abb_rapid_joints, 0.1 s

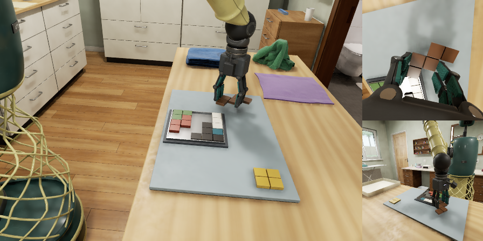R joints 123 16 20 85 -36 -47 -22, 857 -220 885, 0 0 -100, 72 -70 0, 61. Torso joints 629. Camera 510 -978 1292, 20 83 -53, 98 -21 5
MoveAbsJ [123.2,16.0,19.8,84.8,-35.6,-46.7,-21.8], vmax, fine, tool0;
g_MoveTo 60.9;
Set_torso [629.4];

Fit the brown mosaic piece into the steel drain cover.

MoveAbsJ [126.3,13.8,14.2,88.9,-29.4,-42.7,-3.1], vmax, fine, tool0;
g_MoveTo 55.0;
